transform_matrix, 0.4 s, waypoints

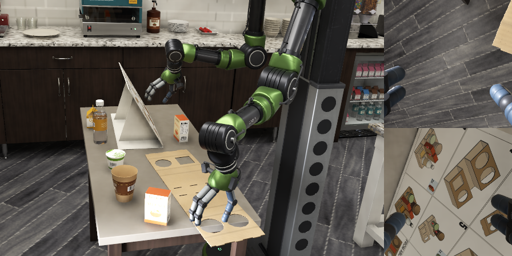R 454 -282 188, 47 -10 -88, 78 51 36, 92, tips 0 -55 146, 12 54 147, -12 54 147. L 479 555 138, 28 11 -96, -90 -33 -30, 92, tips 0 55 146, 12 -54 147, -12 -54 147. Base. Camera 845 1497 811, -28 -88 -38, -96 27 6
right matrix: -0.415 0.778 0.472 0.454 0.851 0.515 -0.101 -0.282 -0.322 0.360 -0.876 0.188; gripper: 0.092; thumb: 0.000 -0.055 0.146; index: 0.012 0.054 0.147; middle: -0.012 0.054 0.147
left matrix: 0.348 -0.896 0.276 0.479 -0.937 -0.331 0.108 0.555 -0.005 -0.296 -0.955 0.138; gripper: 0.092; thumb: 0.000 0.055 0.146; index: 0.012 -0.054 0.147; middle: -0.012 -0.054 0.147
base: 0.000 0.000 0.000

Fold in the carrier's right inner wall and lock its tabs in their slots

right matrix: 0.210 0.875 0.437 0.447 0.977 -0.175 -0.119 -0.198 -0.028 0.452 -0.892 0.143; gripper: 0.058; thumb: 0.000 -0.036 0.133; index: 0.012 0.035 0.134; middle: -0.012 0.035 0.134
left matrix: 0.798 -0.557 0.232 0.488 -0.573 -0.820 0.002 0.440 0.189 -0.134 -0.973 0.086; gripper: 0.060; thumb: 0.000 0.038 0.146; index: 0.012 -0.037 0.147; middle: -0.012 -0.037 0.147
